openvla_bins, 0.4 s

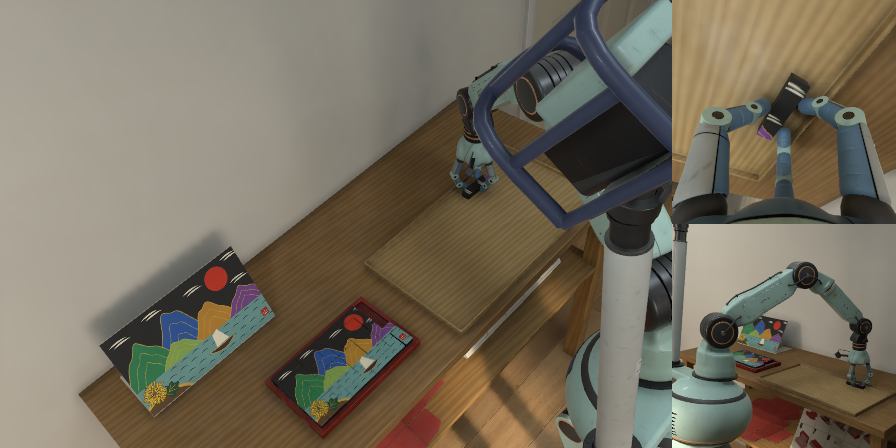R 347 -105 1685, 13 68 73, -67 -48 57, 38, tips 0 -26 147, 24 14 146, -24 14 147. Base. Camera 1221, -13 -68 -73

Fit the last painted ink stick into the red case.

128 128 128 128 128 128 44 128 130 128 124 125 128 132 125 128 128 128 128
